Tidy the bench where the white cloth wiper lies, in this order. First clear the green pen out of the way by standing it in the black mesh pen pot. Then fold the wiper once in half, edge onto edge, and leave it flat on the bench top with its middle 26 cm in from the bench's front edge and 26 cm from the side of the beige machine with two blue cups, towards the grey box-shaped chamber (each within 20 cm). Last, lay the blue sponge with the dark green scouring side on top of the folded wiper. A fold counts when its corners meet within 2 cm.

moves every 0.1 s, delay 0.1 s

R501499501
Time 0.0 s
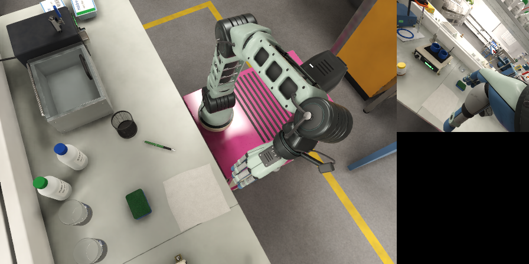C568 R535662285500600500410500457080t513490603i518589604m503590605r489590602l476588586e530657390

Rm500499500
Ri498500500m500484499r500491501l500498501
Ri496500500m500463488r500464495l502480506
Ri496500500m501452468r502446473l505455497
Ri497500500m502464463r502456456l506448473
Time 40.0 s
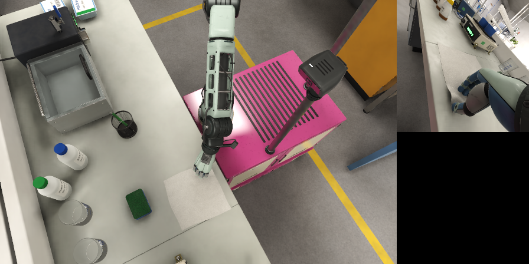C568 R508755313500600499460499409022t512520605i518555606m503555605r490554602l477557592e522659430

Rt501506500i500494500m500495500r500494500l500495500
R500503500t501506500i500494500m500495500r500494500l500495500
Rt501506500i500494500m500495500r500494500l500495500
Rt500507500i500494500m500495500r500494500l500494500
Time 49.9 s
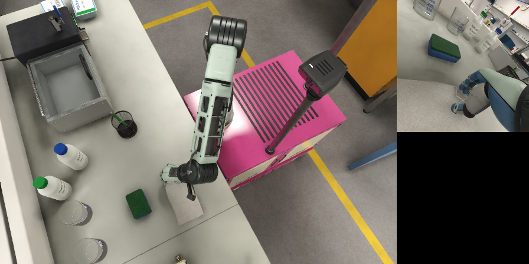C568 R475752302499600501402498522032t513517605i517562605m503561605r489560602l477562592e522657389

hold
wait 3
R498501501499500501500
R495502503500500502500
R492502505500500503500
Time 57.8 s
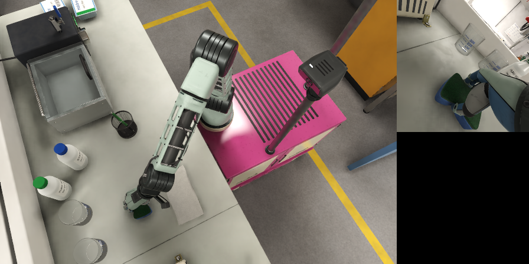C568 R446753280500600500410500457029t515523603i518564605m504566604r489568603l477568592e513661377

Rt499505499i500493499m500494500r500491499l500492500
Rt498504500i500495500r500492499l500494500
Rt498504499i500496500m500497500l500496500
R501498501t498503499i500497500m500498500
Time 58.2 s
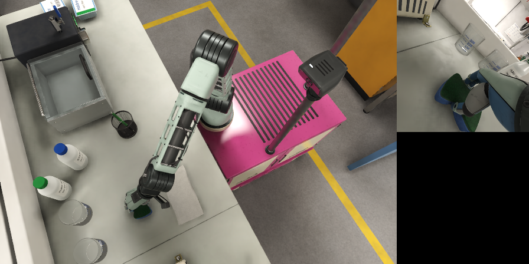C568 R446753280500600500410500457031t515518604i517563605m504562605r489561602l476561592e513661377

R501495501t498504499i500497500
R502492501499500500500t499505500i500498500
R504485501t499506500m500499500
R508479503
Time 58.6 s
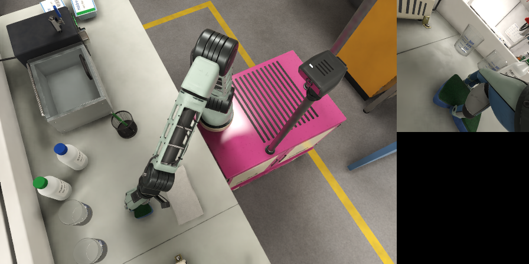C568 R446752280500600500410500457038t514512605i517565605m503562605r489560602l476560592e514660378

R516476505t499508499
R525476507500501501500
R534480509500502500500
R541487511500502500500t499508500
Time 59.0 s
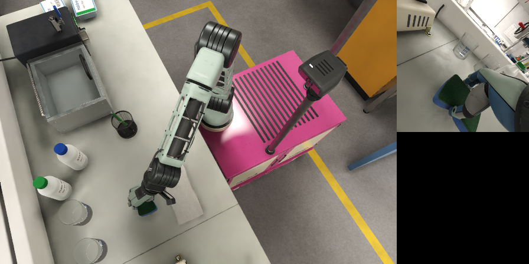C568 R455741282500600499409499458041t514510605i517565606m503562606r489560602l476559592e518658387

R545494512500502500500i500498500
R546500512500503500500
R542506511
R537511510501501500500
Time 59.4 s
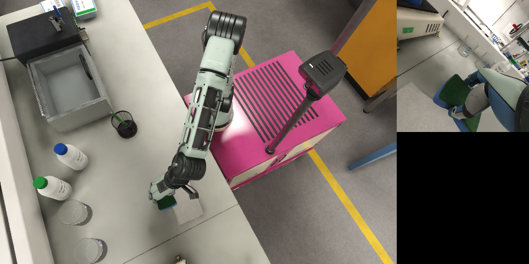C568 R474740287500600499408499461042t514509605i517565606m503563606r489560602l476559592e523657395

R528516508501501500500
R520519505500501500500
R512518503
R505514501
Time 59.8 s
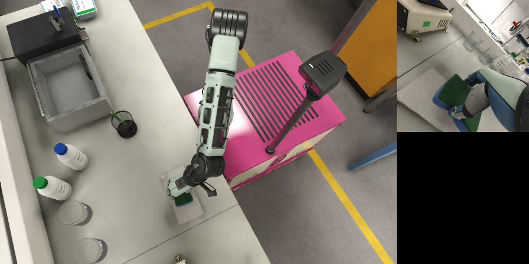C568 R484746289499600500407499463042t514509605i517565606m503563606r489560602l476559592e524657396

R502509501
R501505501
hold
hold
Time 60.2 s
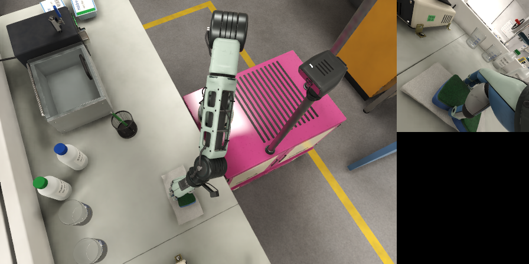C568 R485751290500600500407499462042t514509605i517565606m503563606r489560602l476559592e523657394

hold
Rt499507500i500499500m500501500r501499500l500501500
Rt498498500i500507500m500509500r500509501l500511500
Rt499489500i500515500m500517500r501515501l500519498
Rt499487499i500516499m500518499r500519500l500519497
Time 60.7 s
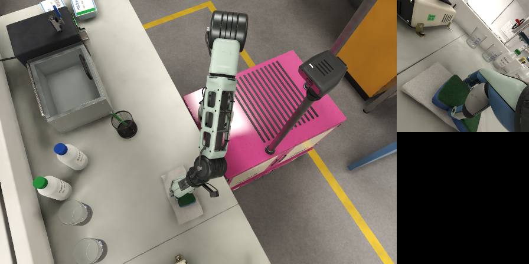C568 R485751290500600500407500462046t514508605i517568606m503566606r489563603l476562592e523657394

Rt499489499i500512499m500514499r501517498l501513497
Rt500494499i500505499m500507499
R500497500t500499500i500501500m500502500r500505499l500503499
R501493500t500501500r499500500
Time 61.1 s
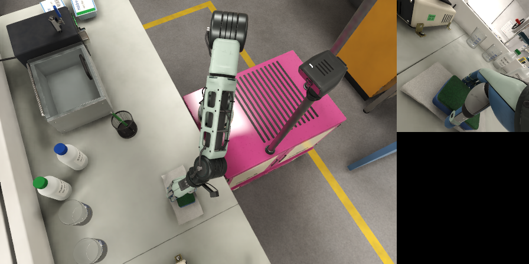C568 R485751290500600500407500462078t513494604i518584605m503584605r490585602l477581589e523657394

R501485501r500499500
R501477502r500499500
R502469505
R503462510
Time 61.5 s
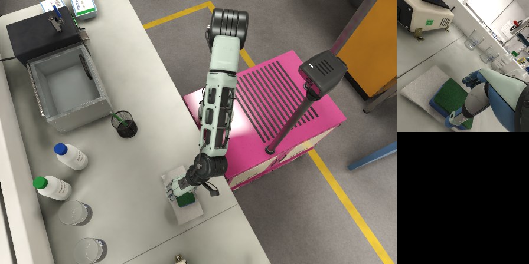C568 R486744290500600499407500463076t513495605i518584605m503584605r490584602l476584588e524657399

R505457515
R507456520
R508457522e501501532
R508462521
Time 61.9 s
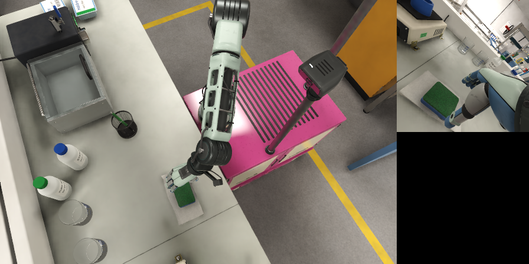C568 R487728296500600499407499463076t513495605i518584605m503584605r490584602l476584588e526656409

R506470517
R504480512
R503489506
R501496502
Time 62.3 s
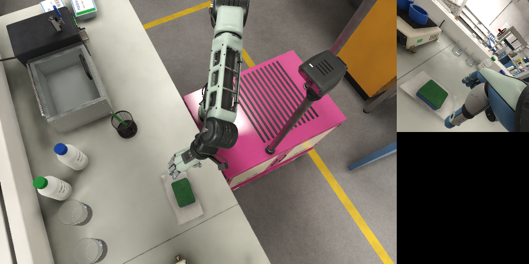C568 R490715303500600499407499462076t513495605i518584605m503584605r490584602l476584588e527657419

hold
R501499501
hold
R501502498t500495499i500505499m500505500r500505500l500504498
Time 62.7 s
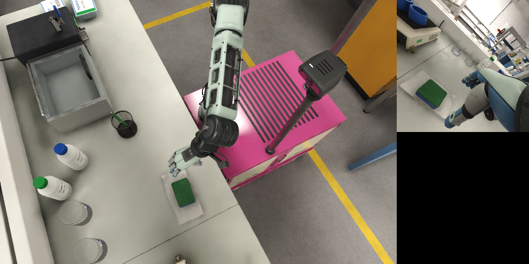C568 R490714304500600499407500463076t513495605i518584605m503584605r490584602l476584588e527657420

R499506495500501500500
R498514489
R496523483500501500500r500502500
R495531478500502500500
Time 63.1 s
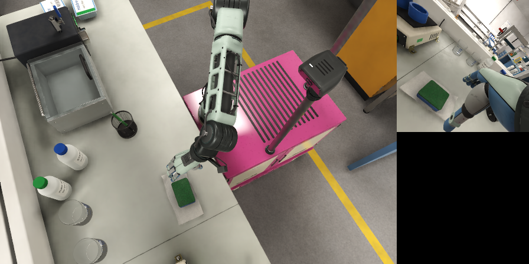C568 R489720299500600499407500464080t513490603i518589604m503589605r490589602l476587586e526657414

R494537476
R495537479500501500500
R497533485500501500500
R499526491
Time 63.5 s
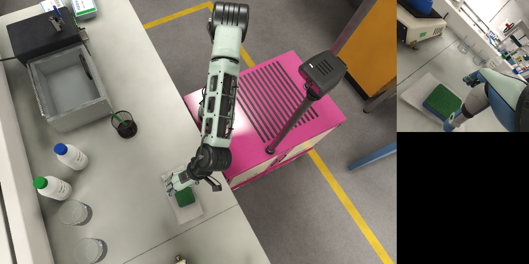C568 R486734291500600500406500466080t513490603i518589604m503589605r489590602l476587586e525656403

R500517496
R500509500
hold
hold
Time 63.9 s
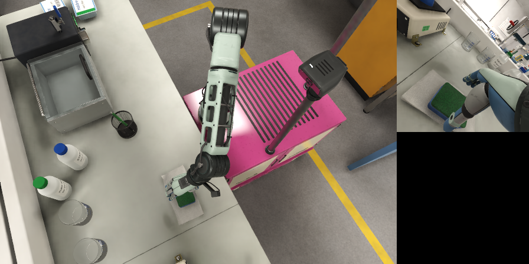C568 R486741289500600500406500466080t513490603i518589604m503589605r489590602l476587586e524657397

hold
R501502500
R501506500
R500511501
R500516501
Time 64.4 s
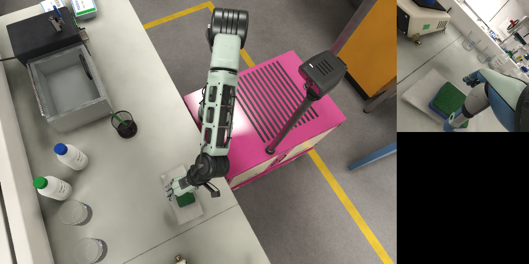C568 R486744289500600500406500466080t513490603i518589604m503589605r489590602l476587586e524657396

R501518500
R501517500
R500513501
R500508501501501500500
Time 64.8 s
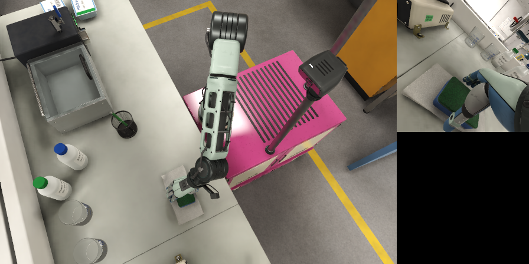C568 R486751289500600500406500466080t513490603i518589604m503589605r489590602l476587586e523657394

hold
R501500500500500500500
hold
Rt500508501i500489501m500491500r500491500l500494503
Rt500511501i500486501m500488500r500488500l500491504
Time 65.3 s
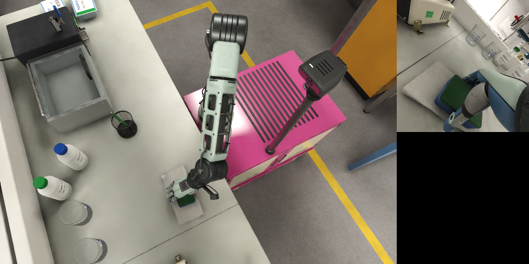C568 R486752289500600500406500466080t513490603i518589604m503589605r489590602l476587586e523657392

Rt500513501i500487500m500488500r500488500l500492504
Rt500512500i500490500m500488500r500488500l500494503
Rt500505500i500495500m500495500r500495500l500492502
Rt500505500i500495500m500495500r500495500l500495501
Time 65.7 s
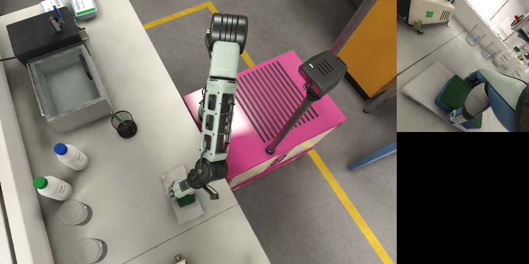C568 R486752289500600500406500466060t513502605i518575605m503575605r490576602l476579590e523657392

Rt500505500m500496500r500497500l500496500
hold
hold
Rt500507500i500497500r500494500l500495500
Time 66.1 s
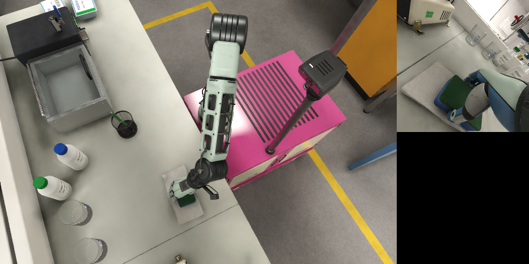C568 R486752289500600500406500466055t513504604i517572605m503571605r490572602l477572591e523657392

Rt500520498i500489499m500495499
Rt502533494i500483498m500491498r500494500
Rt502535492i500481497m500490498r500494500l500496500
Rt501523495i500486498m500491499r500492500l500494500
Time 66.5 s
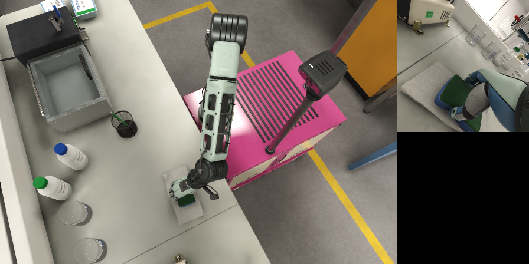C568 R486752289500600500406500466042t514513604i517566605m503568605r489568602l477568591e523657392

Rt499512498i500490499m500492500r500490500l500491500
Rt498505499i500492499r500490500l500492500
Rt498504500i500494500l500493500
Rt498504500i500495500r500493499
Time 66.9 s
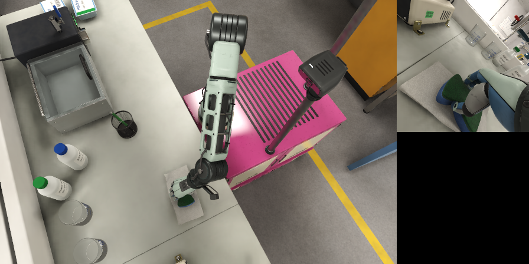C568 R486752289500600500406500466030t515518604i517561605m503561605r489560603l476560591e523657392

R500498501t498504500i500496500m500498500
R500495501t498505499i500497500
R499491502t498505499l501498500
R496489505499499500500m501499500
